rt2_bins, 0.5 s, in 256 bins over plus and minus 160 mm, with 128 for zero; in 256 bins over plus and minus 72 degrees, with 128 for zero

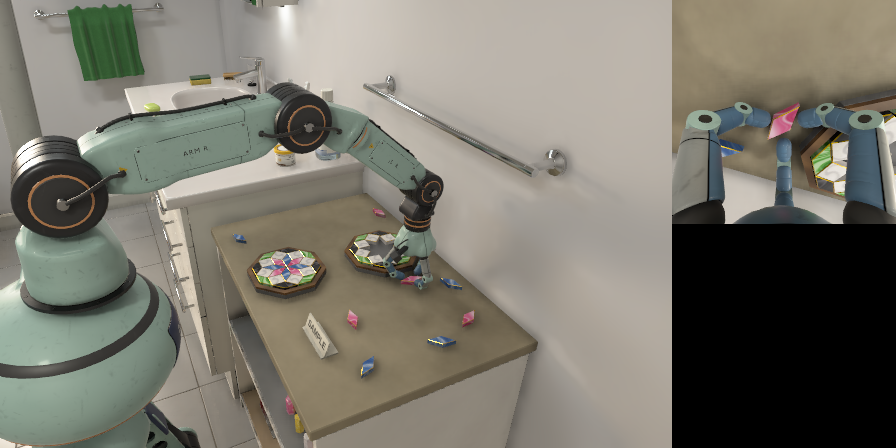R 650 39 5, -1 0 -100, 4 100 0, 34, tips 0 -25 133, 22 13 132, -22 12 132. Base. Camera 73 -761 732, 37 78 -51, 90 -43 -1

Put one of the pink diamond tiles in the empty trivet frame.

0 128 128 126 128 128 128 206 128 132 128 125 125 128 132 127 128 128 128 128
